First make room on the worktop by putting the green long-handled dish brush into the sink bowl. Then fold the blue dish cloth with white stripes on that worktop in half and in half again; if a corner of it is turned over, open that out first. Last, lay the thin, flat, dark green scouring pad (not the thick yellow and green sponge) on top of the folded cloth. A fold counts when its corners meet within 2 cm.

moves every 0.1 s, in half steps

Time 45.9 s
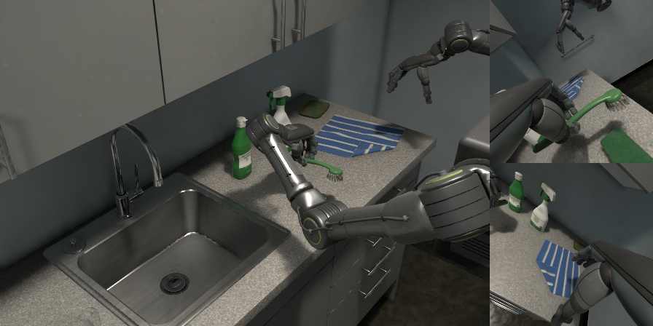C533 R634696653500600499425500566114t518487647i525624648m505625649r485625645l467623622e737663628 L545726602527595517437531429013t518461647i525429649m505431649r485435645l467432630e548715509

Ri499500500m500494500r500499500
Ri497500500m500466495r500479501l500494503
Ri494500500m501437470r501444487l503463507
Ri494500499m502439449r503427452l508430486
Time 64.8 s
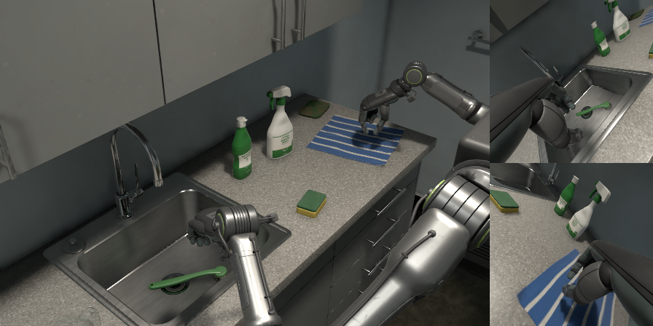C533 R607735660497600500402497518004t518539648i519572649m508552589r488548579l475547571e704712620 L478721498492598515547517413044t518475648i525414649m505414649r485413645l467410630e518711395

R496492510503508500500
R500496503
hold
R501498499500500500500
hold
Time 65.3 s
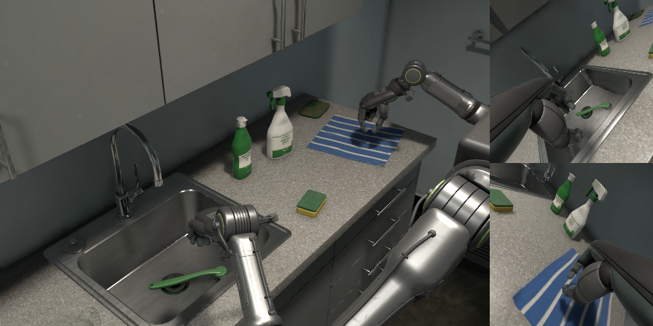C533 R607734661497600501402497520004t518539648i519572649m508552589r488548579l475547571e703712621 L478721498492598515547517413044t518475648i525414649m505414649r485413645l467410630e518711395

R501498501t500498500i500502500
R499500510500506500500t499495500i499505500
R496502524500514500500t500492500i499509500
R492508543500524500500t500491500i499509500
